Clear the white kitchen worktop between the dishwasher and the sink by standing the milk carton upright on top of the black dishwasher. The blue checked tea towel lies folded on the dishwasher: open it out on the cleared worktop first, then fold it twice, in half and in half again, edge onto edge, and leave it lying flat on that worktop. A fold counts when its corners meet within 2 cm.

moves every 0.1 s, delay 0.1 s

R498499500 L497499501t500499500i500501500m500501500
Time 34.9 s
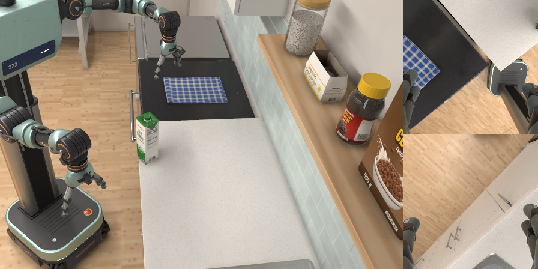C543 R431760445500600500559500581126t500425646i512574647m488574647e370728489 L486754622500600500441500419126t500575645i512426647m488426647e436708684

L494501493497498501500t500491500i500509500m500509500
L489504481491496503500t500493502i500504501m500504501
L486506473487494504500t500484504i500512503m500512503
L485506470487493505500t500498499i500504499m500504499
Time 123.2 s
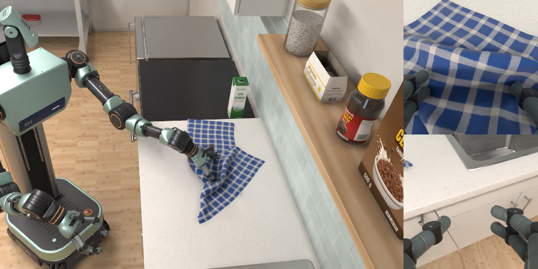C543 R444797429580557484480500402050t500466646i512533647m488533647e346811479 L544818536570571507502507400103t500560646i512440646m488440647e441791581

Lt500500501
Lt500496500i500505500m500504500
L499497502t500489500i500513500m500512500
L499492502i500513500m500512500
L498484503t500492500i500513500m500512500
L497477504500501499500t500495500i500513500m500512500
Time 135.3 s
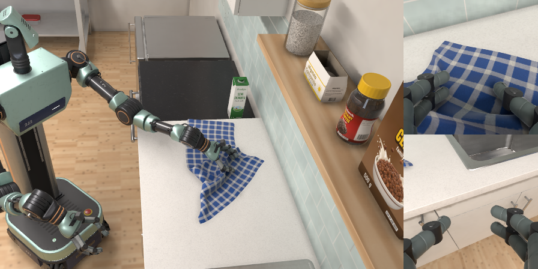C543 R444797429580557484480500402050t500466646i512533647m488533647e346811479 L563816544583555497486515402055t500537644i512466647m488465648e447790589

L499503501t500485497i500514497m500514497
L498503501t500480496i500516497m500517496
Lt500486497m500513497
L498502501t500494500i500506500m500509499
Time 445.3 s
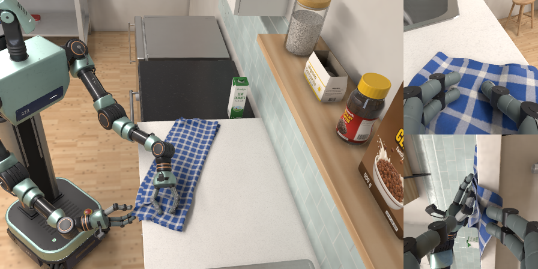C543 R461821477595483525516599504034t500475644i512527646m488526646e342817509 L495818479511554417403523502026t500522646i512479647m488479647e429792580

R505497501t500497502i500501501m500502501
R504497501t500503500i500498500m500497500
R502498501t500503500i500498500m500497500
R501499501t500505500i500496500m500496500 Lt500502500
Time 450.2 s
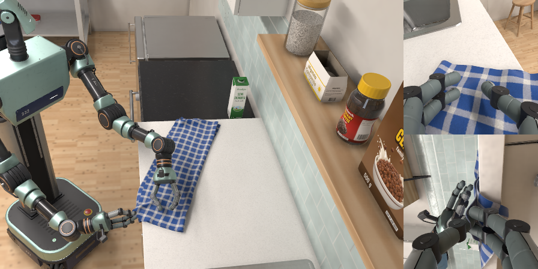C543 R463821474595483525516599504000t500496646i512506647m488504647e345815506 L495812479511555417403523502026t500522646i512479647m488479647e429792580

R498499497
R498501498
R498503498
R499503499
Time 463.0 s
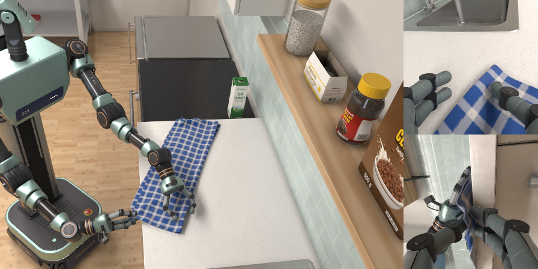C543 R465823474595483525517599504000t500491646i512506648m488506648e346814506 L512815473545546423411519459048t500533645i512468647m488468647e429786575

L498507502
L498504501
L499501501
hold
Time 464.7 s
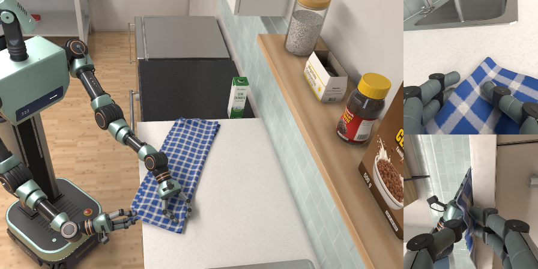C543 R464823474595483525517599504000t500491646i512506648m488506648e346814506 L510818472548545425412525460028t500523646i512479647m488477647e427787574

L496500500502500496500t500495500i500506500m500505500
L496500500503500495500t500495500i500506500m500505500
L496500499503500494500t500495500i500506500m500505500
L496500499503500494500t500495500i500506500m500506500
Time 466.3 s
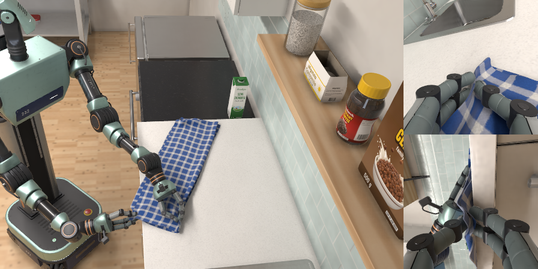C543 R465823474595483525517599504000t500491646i512506648m488506648e346814506 L507816471554543428417540462000t500510646i512497648m488496648e422790573

L499490502
L500489501
L500491501
hold
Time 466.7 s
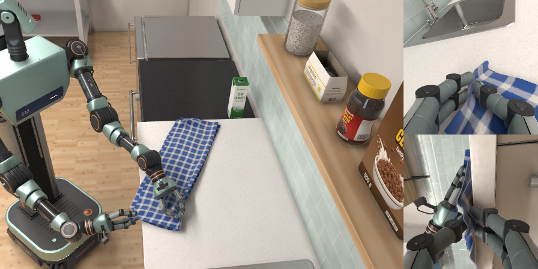C543 R465823474595483525517599504000t500491646i512506648m488506648e346814506 L507813471554543428417540462000t500508646i512497648m488496646e422790573

hold
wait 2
R499496500499500499500 L500497501499499500500
R500491500497500499500 L501495502498499501500
R501485499494501499500 L502492502496499502500
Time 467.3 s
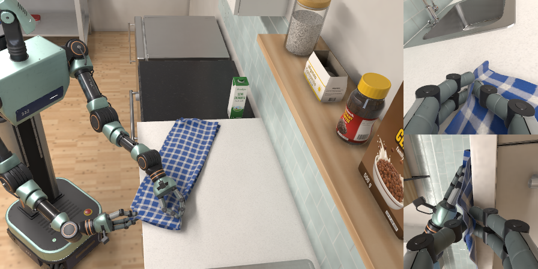C543 R465823474595483525517598504000t500491646i512506648m488506648e347813505 L508812471554543428417540462000t500508646i512497648m488496646e422790573

R502480498492501498500 L504490503494499503500
R504475498491501497500 L505487503493499504500
R505471498489501497500 L506485503492499505500
R504471498488501497500 L506484503492499505500
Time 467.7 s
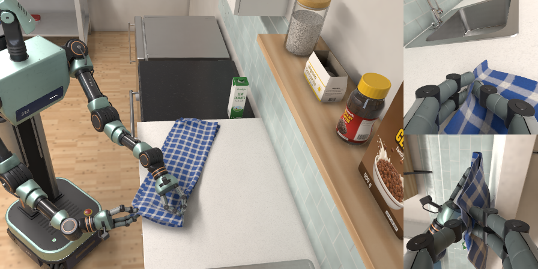C543 R466815473595483526520598493000t500491646i512506648m488506648e347813505 L509808472553540425416533458000t500508646i512497648m488496646e423790574

R504469497488502497500t500520490 L506482504492499505500
R505466496487501498500 L505478503491499504500
R505464496486500499500 L505474502491499504500
R504463496486500500500 L506470502491499503500
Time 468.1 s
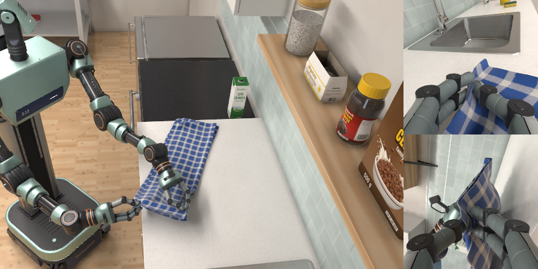C543 R469801471595485527523594474000t500492646i512506648m488506648e349811503 L512800473551534421414520453000t500508646i512497648m488496646e425789575

R505460496485501500500 L506466502491499503500
R505458496484500501500 L505463502491499503500
R505458496484500501500 L505462501491498503500
R505457496485500501500 L505463501491498502500
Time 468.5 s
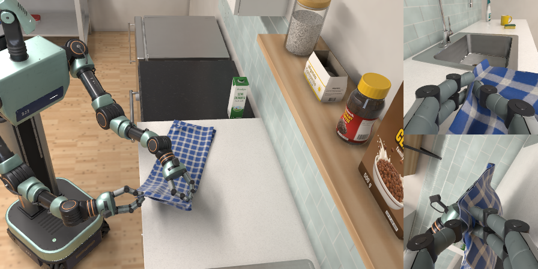C543 R472785469595492530522586453000t500492646i512506648m488506648e353806499 L515786473551526418414509450000t500508646i512497648m488496646e428787575

R505459497486500501500 L504462501491498502500
R504460497488500500500 L504463501491498502500
R504458497491500499500 L504462501491498502500
R503458497493500498500 L503461501492498502500
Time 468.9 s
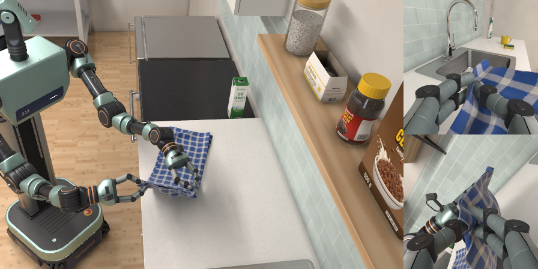C543 R474767467595500530521574436000t500492646i512506648m488506648e360798493 L518770473553516417416499446000t500508646i512497648m488496646e431783574

R503460498494500498500 L503461501492498502500
R503459498494500498500 L503461500492497502500
R504459498494500498500 L503461500492497502500
R503460498494500498500 L502462501493497502500
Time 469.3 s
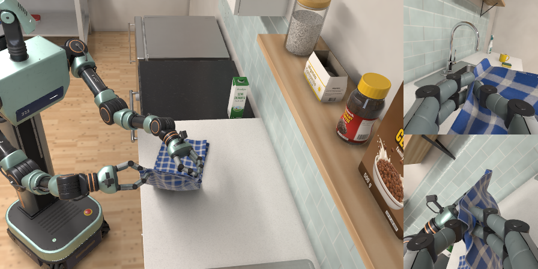C543 R476749465595500530522567429000t500492646i512506648m488506648e365789489 L520753473555508417418489444000t500508646i512497648m488496646e433777572

R503459498494500498500 L502462501493497502500
R502459498494501499500 L502462500492498502500
R501460499493501500500 L501462500492498502500
R501459500493500501500 L501461501492498501500
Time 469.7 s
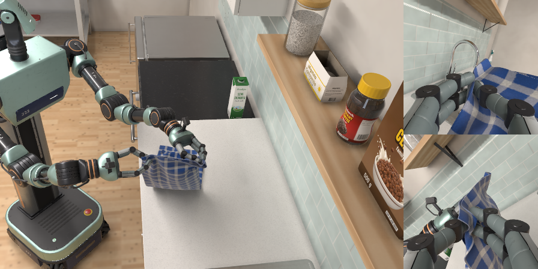C543 R478732464595501530524559423000t500492646i512506648m488506648e371777485 L521736472558501419420480443000t500508646i512497648m488496646e435769570

R501461500493500502500 L501463500493498501500
R501460500493501503500 L501463500493497502500
R501460500493501503500 L500462500492497501500
R500460500493501503500 L500462500492498501500
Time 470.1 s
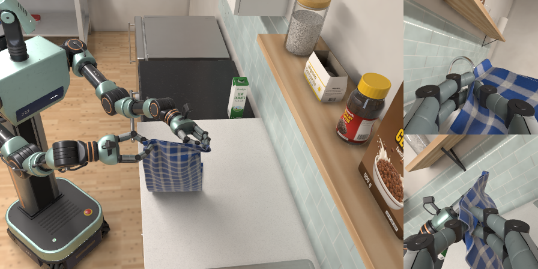C543 R480715463595508529521551417000t500492646i512506648m488506648e375761483 L522719472561493421423471443000t500508646i512497648m488496646e436760569

R500460500493501503500 L500463501493498501500
R500465500494501502500 L500467501493498501500
R500470500495501502500 L500472501494498501500
R499479500496500502500 L500480501496499501500
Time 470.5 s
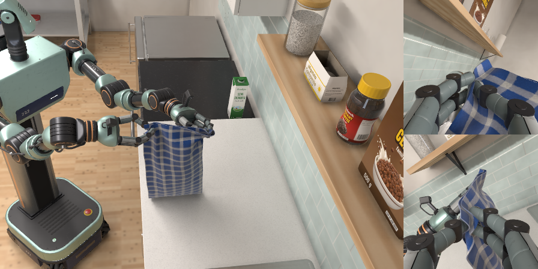C543 R480698462595515527519544412000t500492646i512506648m488506648e377742483 L523704471563485424425463445000t500508646i512497648m488496646e437749567

R498485501497500501500 L499486501
L499493502499499500500
R499497501
R499499501
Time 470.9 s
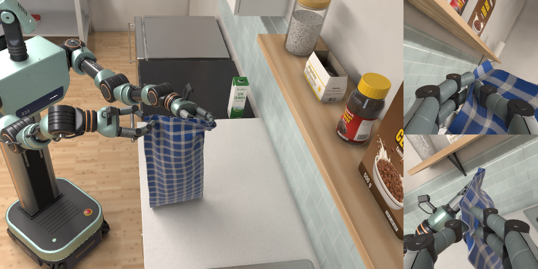C543 R481692462595518527518540410000t500492646i512506648m488506648e376733483 L523697471564483426426460445000t500508646i512497648m488496646e437743567

hold
hold
hold
L498499503
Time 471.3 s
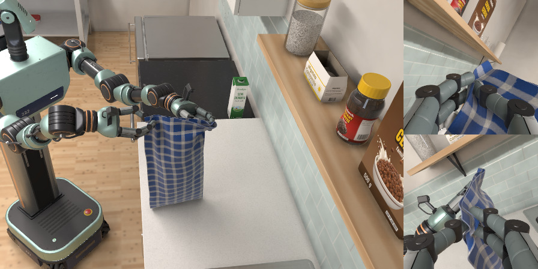C543 R481692462595518527518540410000t500492646i512506648m488506648e376733483 L523698471565483426426460445000t500508646i512497648m488496646e437743567

R497500502
L498499503
hold
hold
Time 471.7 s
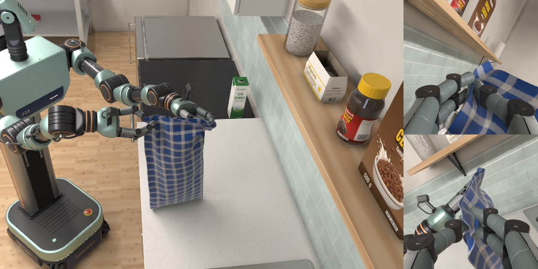C543 R481693462595518527518540410000t500492646i512506648m488506648e376734483 L523697471565483426426460445000t500508646i512497648m488496646e437744567

R498498502
R498496502 L498497502
R498491502e500491500 L498492502e501489501
R498484502e500484500 L498484502e501481501
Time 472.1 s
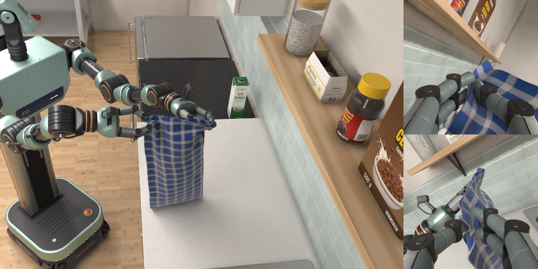C543 R481692462595518526518540410000t500492646i512506648m488506648e376733483 L523697471565483426426460445000t500508646i512497648m488496646e437744567

R498478502e500477500 L498477502e501474501
R498473502e499471501 L498473502e501470501
R498470502e499468501 L498471503e501467501
R498474502e499472501 L498474503e501470501
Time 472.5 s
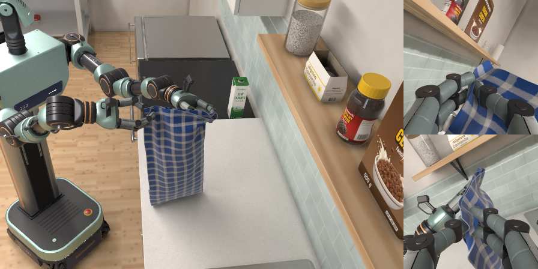C543 R481683462595517526518540410000t500492646i512506648m488506648e376724483 L523688471565483426426460445000t500508646i512497648m488496646e437734567

R498480501e500479500 L499480502e501476501
R498479501e500478500 L499480502e501475501
R498478501e500477500 L499478502e501475501
R498476502e500475500 L498475502e500473501
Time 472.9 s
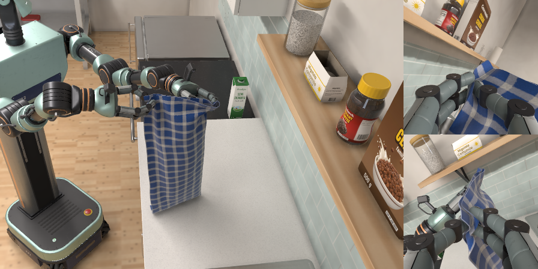C543 R481673462595518526518540410000t500492646i512506648m488506648e376714484 L523678471565483426426460445000t500508646i512497648m488496646e437724567

R497478502e500477500 L497478503e500475501
R498480502e500480500 L497480502e500477500
R498488502e501488499 L498488502e500484500
hold
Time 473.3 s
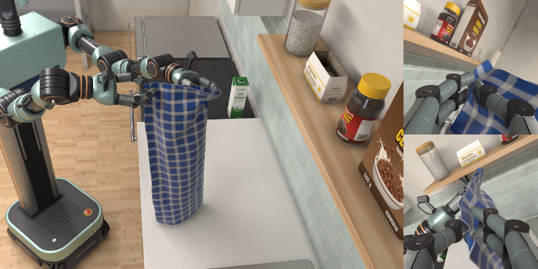C543 R480663462595518526518540410000t500492646i512506648m488506648e376704483 L523669471565483426426460445000t500508646i512497648m488496646e437715567

hold
hold
hold
hold
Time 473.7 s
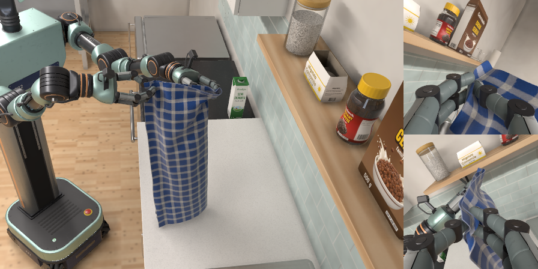C543 R481663462595518526518540410000t500492646i512506648m488506648e376704483 L523668471565483426426460445000t500508646i512497648m488496646e437714567

hold
hold
hold
hold
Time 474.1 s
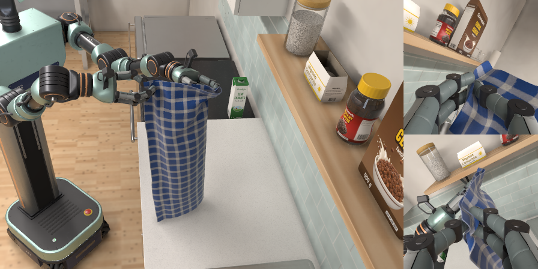C543 R481662462595518527518540410000t500492646i512506648m488506648e376704483 L523668471565483426426460445000t500508646i512497648m488496646e437714567

hold
hold
hold
hold
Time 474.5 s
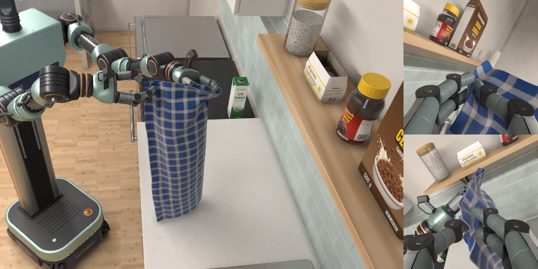C543 R481663462595518527518540410000t500492646i512506648m488506648e376704483 L523668471565483426426460445000t500508646i512497648m488496646e437714567

hold
hold
hold
hold
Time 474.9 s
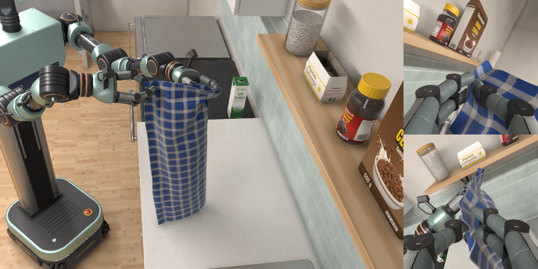C543 R481663462595518527518540410000t500492646i512506648m488506648e376704483 L523668471565483426426460445000t500508646i512497648m488496646e437714567

hold
hold
hold
hold
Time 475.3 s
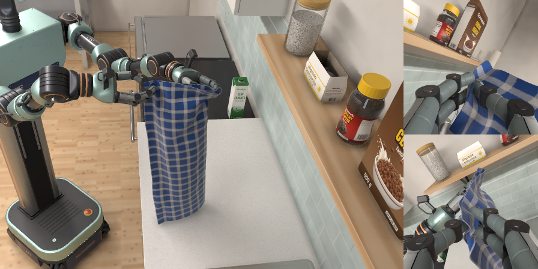C543 R481663462595518527518540410000t500492646i512506648m488506648e376704483 L523668471565483426426460445000t500508646i512497648m488496646e437714567

hold
hold
hold
hold
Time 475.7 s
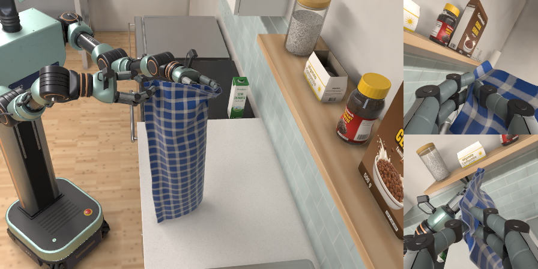C543 R481663462595518527518540410000t500492646i512506648m488506648e376704483 L523668471565483426426460445000t500508646i512497648m488496646e437714567

hold
hold
hold
hold
